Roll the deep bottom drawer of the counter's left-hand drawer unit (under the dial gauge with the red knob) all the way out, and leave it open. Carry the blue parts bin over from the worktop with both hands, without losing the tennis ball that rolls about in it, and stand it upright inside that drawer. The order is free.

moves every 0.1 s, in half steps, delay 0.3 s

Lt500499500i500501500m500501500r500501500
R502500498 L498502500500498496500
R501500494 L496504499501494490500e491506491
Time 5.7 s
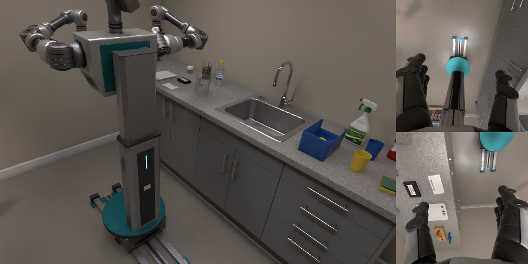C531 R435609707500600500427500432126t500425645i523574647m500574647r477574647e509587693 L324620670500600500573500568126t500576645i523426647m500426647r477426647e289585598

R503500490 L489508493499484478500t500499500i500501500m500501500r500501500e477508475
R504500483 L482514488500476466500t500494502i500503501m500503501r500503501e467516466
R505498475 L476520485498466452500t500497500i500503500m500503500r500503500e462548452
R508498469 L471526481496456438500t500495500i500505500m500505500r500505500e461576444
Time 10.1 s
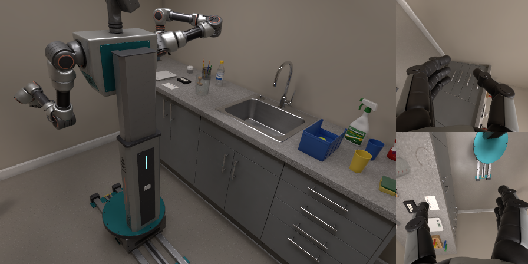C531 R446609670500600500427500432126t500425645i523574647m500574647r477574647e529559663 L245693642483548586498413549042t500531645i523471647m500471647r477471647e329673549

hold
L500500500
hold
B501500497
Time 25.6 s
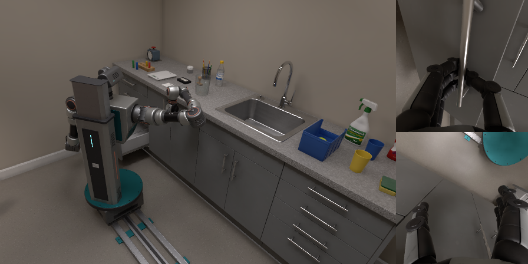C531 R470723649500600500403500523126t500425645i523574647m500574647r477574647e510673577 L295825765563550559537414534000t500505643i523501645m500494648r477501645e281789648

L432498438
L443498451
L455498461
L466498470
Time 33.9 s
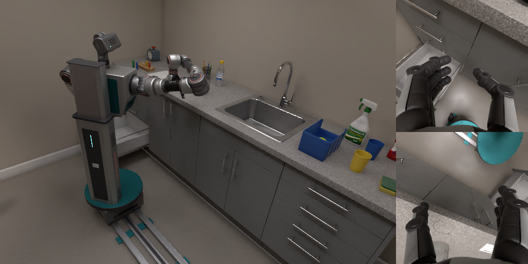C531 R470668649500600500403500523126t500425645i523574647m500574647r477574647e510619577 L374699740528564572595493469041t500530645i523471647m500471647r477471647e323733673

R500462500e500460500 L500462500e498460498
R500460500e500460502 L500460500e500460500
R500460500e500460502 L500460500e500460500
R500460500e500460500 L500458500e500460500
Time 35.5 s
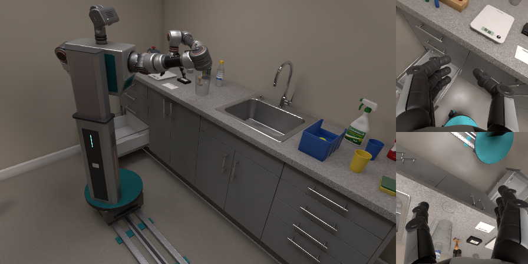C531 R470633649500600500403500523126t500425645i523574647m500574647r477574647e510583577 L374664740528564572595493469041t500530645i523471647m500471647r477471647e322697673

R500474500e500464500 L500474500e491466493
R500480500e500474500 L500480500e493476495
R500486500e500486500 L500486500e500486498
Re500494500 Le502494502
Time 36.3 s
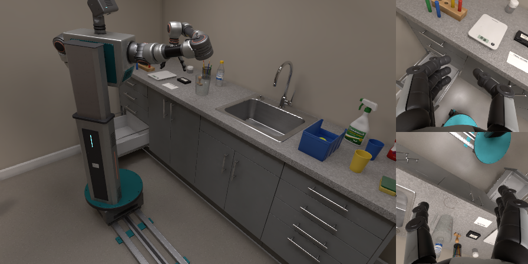C531 R470623649500600500403500523126t500425645i523574647m500574647r477574647e510573577 L374654740528564572595493469041t500530645i523471647m500471647r477471647e321687672

hold
B499499500
B497496499
B495492497
B493489495
B490485494
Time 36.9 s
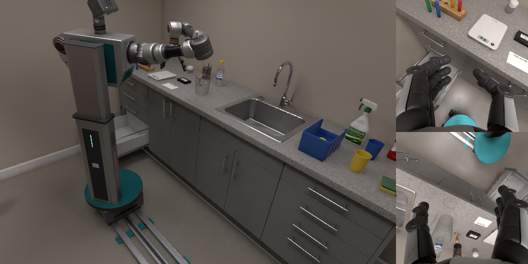C531 R470623649500600500403500523126t500425645i523574647m500574647r477574647e511573576 L374654740528564572595493469041t500530645i523471647m500471647r477471647e322687671

B488481493
B486478492
B484475490
B482471489
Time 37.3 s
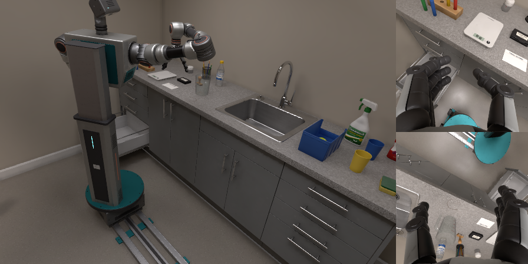C531 R475623643500600500403500525126t500425645i523574647m500574647r477574647e515573568 L380654735529564571594493468041t500530645i523471647m500471647r477471647e328687667

B480468488
B478465487
B477461485
B476457484
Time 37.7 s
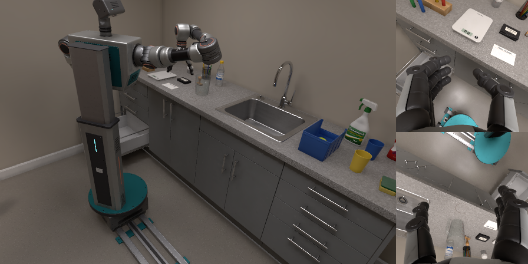C531 R485623629500600500404500528126t500425645i523574647m500574647r477574647e524573553 L393654725531564570593493465041t500530645i523471647m500471647r477471647e339687658

B474454484
B473452483
B472449481
B472446480
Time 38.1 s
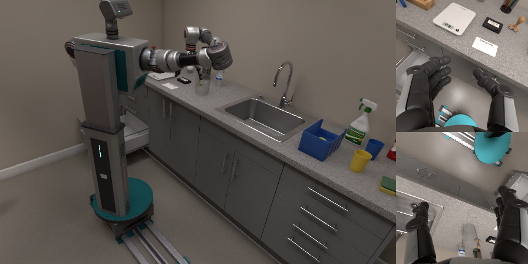C531 R500623610500600500405500532126t500425645i523574647m500574647r477574647e536573530 L413654709534564569592493461041t500530645i523471647m500471647r477471647e357687644

B472443480
B472440480
B472438479
B471436478
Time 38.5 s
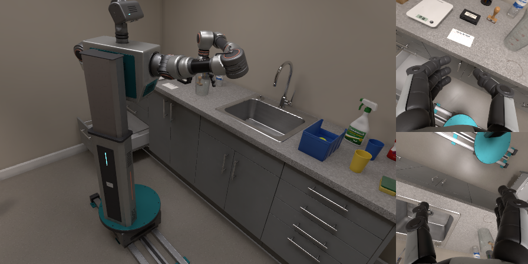C531 R519623584500600500407500537126t500425645i523574647m500574647r477574647e550573503 L437654688538564567589493455041t500530645i523471647m500471647r477471647e378687626

B472434477
B473433477
B474432477
B475430477
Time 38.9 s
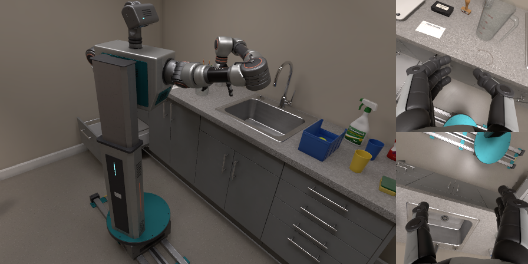C531 R541623555500600500410500543126t500425645i523574647m500574647r477574647e567573471 L466654664543564564586493450041t500530645i523471647m500471647r477471647e403687606

B476429477
B477428477
B478428477
B480429477
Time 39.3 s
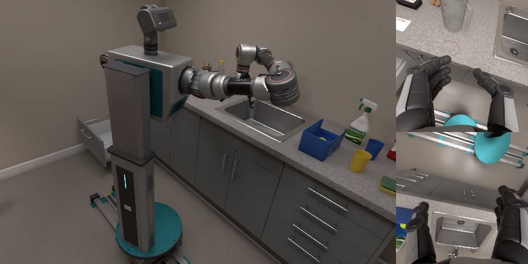C531 R563623523500600500413500550126t500425645i523574647m500574647r477574647e583573438 L496654638547564561582493444041t500530645i523471647m500471647r477471647e430687584

B482429477
B483430477
B484431477
B486432478
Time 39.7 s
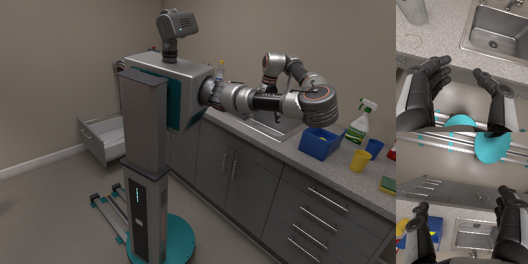C531 R585623491500600500417500556126t500425645i523574647m500574647r477574647e599573405 L527654610551564558578493438041t500530645i523471647m500471647r477471647e457687562

B487433479
B489435479
B491437480
B491440481
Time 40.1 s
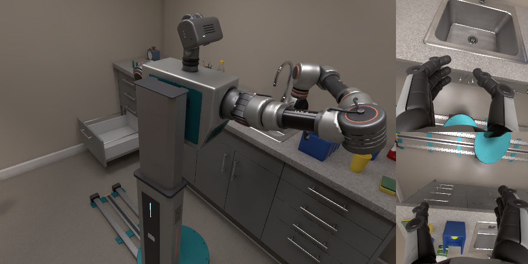C531 R605623461500600500421500561126t500425645i523574647m500574647r477574647e614573375 L555654583555564554574493433041t500530645i523471647m500471647r477471647e482687540

B492443482
B494446482
B496448483
B496451484
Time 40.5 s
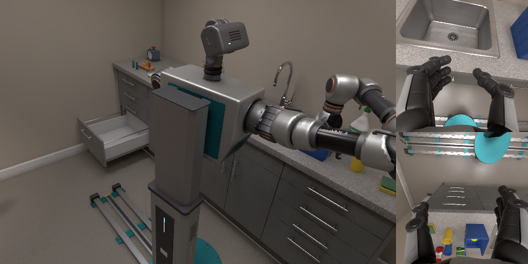C531 R623623434500600500425500566126t500425645i523574647m500574647r477574647e626573348 L581654559558564550570493429041t500530645i523471647m500471647r477471647e504687522

B496455486
B498459487
B499463488
B499466489
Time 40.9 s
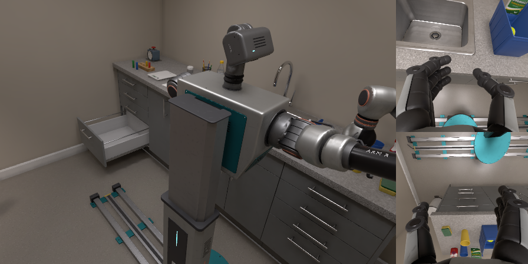C531 R637623412500600500428500570126t500425645i523574647m500574647r477574647e636573327 L601654540561564547566493425041t500530645i523471647m500471647r477471647e523687506

B499470490
B499474491
B500479493
B500483495
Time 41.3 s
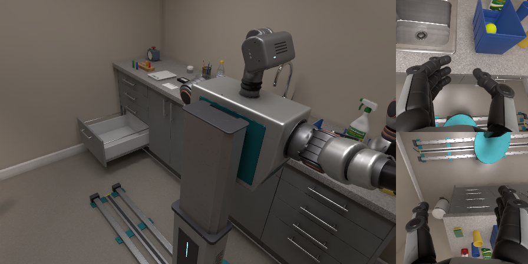C531 R647623397500600500431500572126t500425645i523574647m500574647r477574647e642573313 L615654525562564545563493423041t500530645i523471647m500471647r477471647e535687495

B500487496
B500491497
B500495498
hold
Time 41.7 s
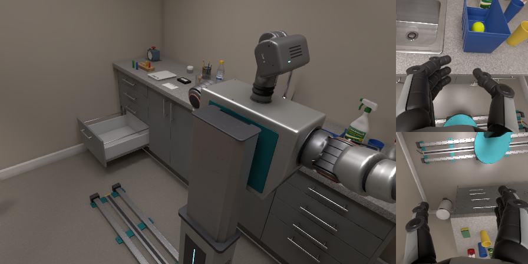C531 R652623388500600500432500573126t500425645i523574647m500574647r477574647e646573305 L623654517563564544562493422041t500530645i523471647m500471647r477471647e542687490

hold
hold
R505500505503502506500
R511502509506506513500t500502500i500498500m500498500r500498500
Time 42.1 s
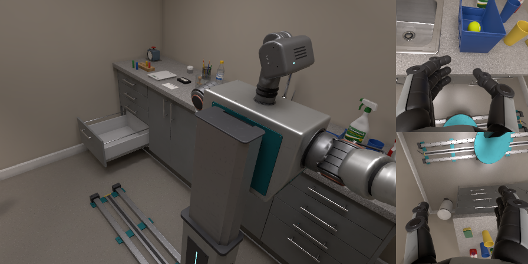C531 R653623386500600500433500574126t500425645i523574647m500574647r477574647e646573304 L625654516563564544561493421041t500530645i523471647m500471647r477471647e543687489

R518506518511512525500t500504502i500498501m500498501r500498501 L504500500
R528510531517518536500t500502500i500498500m500498500r500498500 L504500503
R542516547526524547500t500504500i500496500m500496500r500496500 L507500507
R555522566533528556500t500506499i500494499m500494499r500494499 L511498511498500502500
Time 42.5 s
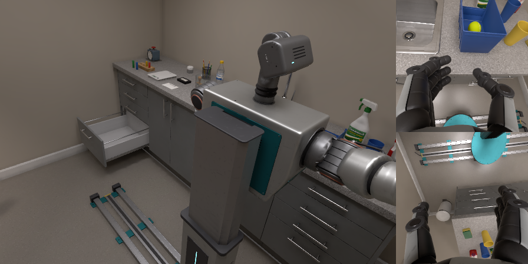C531 R655623388493600503435493576126t500426645i523573647m500573647r477573647e648574304 L625654516563564544561493421041t500530645i523471647m500471647r477471647e543687489

R559528583539528556500t500509499i500491499m500491499r500491499 L520496516
R559532599544526549500t500504501i500499500m500499500r500499500 L529496521498500502500
R552532610545526539500t500498500i500499500m500499500r500499500 L532496526496500502500
R545530615542524529500t500502499i500495500m500495500r500495500 L532494528496498502500e531486520
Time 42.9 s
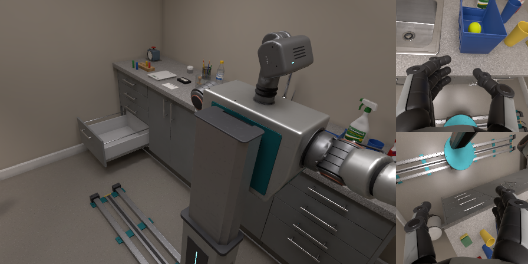C531 R663626400459587527460456580118t500431646i523567647m500567647r477567647e657582308 L627653518563565543561493421041t500530645i523471647m500471647r477471647e546686490

R539526616539526523500t500509499i500489500m500489500r500489500 L532494528498498502500
R537526616537528520500t500511499i500489500m500489500r500489500 L532494530498500502500
R533526617534530518500t500510500i500489500m500489500r500489500 L534494530498500502500
R531524619534534516500t500507500i500488500m500488500r500488500 L538496531496500502500
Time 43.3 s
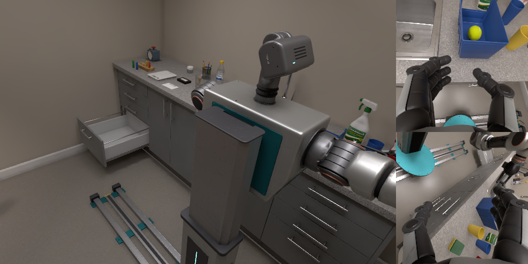C531 R674633425446560559490425566110t500434646i523561647m500561647r477561647e670596317 L634653523561567542562493422041t500530645i523471647m500471647r477471647e553683494

R529522619532538514500t500506500i500488500m500488500r500488500 L538498530496500502500
R527522622528542515500t500507500i500488500m500488500r500488500 L536498530498500502500e525482521
R525520622526546515500t500508500i500488500m500488500r500488500 L534498530498500502500e525482523
R525520622522550515500t500509500i500488500m500488500r500488500 L534498532496498502500e527480521
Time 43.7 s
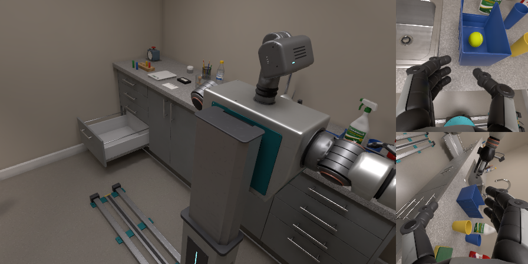C531 R682638451455535582514412545085t500445645i523547647m500547647r477547647e678610327 L642652530559569541562492422041t500530645i523471647m500471647r477471647e560679497

R525518622519556522500t500510500i500489500m500489500r500489500 L538498533496498502500
R525516622518562528500t500510500i500495500m500495500r500495500 L543500535497500504500
R522516614517566536500t500510500i500496500m500496500r500496500 L543502537497500504500
R521514604514570545500t500511500 L541500535496500502500
